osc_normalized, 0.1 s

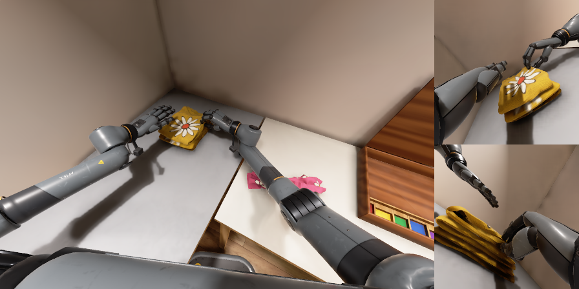R 667 122 844, 35 73 -58, 25 53 81, 3, tips 18 39 122, 25 59 124, 6 59 124, -13 54 121. L 566 282 873, 40 -21 -89, -84 31 -45, 28, tips 58 -103 74, 33 -143 97, 6 -153 101, -22 -145 97. Base. Camera 126 8 1371, 62 7 -78, 11 -99 0

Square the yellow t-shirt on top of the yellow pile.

[0.005, 0.004, 0.003, 0.001, -0.001, 0.005, 0.99, 0.000, 0.000, 0.000, 0.000, 0.000, 0.000, 0.000, 0.000, 0.000, 0.000, 0.000, 0.000, 0.000, 0.000, 0.000, 0.000, 0.000, 0.000, 0.42, 0.000, 0.000, 0.000, 0.000, 0.000, 0.000, 0.000, 0.000, 0.000, 0.000, 0.000, 0.000, 0.000, 0.000, 0.000]
